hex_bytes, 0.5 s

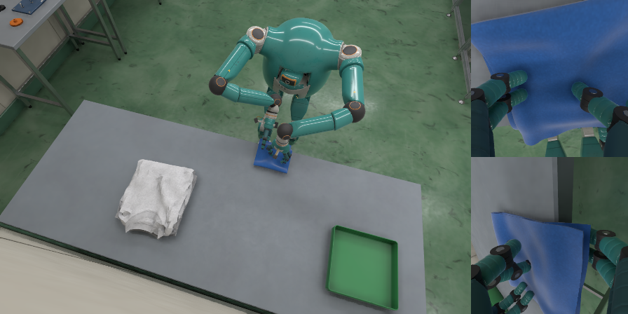R 162 1211 724, -20 71 -68, 20 71 68, 64, tips 0 -41 145, 12 40 147, -12 40 147. L 226 1198 643, 1 100 -1, -87 1 50, 50, tips 0 34 146, 12 -33 147, -12 -33 146. Base. Camera 1218, 1 88 47, 100 -1 0

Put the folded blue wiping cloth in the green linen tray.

7FF7EC8258008008008848008318008007D88008007D87FC7F98028038008008009A78007FE7F28007ED800800800800800800800
